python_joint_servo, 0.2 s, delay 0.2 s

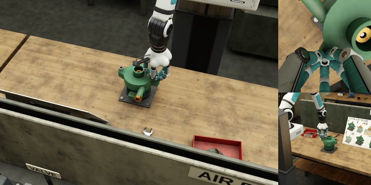R joints 16 35 121 0 24 170, 479 -118 136, 0 0 -100, -99 10 0, 14, tips 0 -14 147, 14 -4 147, 9 12 147, -9 13 147, -14 -5 147. Torso joints 830. Base. Camera 1366 54 1090, -62 -17 -76, -27 96 1
arm.servo_j([0.276, 0.618, 2.108, 0.001, 0.419, 2.966])
arm.gripper.move(0.014)
arm.move_thumb(0.000, -0.014, 0.147)
arm.move_index(0.014, -0.004, 0.147)
arm.move_middle(0.009, 0.012, 0.147)
arm.move_ring(-0.009, 0.013, 0.147)
arm.move_little(-0.014, -0.005, 0.147)
torso.move(0.830)
base.move(0.000, 0.000, 0.000)

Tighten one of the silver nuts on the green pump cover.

arm.servo_j([0.275, 0.614, 2.114, -0.001, 0.410, 2.784])
arm.gripper.move(0.017)
arm.move_thumb(0.000, -0.016, 0.147)
arm.move_index(0.016, -0.005, 0.146)
arm.move_middle(0.011, 0.014, 0.146)
arm.move_ring(-0.010, 0.015, 0.147)
arm.move_little(-0.015, -0.005, 0.146)
